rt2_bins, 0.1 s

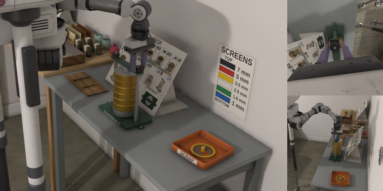R 642 36 255, 0 0 -100, -100 -8 0, 39. Base. Camera -330 -1236 959, 55 70 -46, 80 -60 5

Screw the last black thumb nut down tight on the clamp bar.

0 128 128 128 128 128 171 165 128 128 128
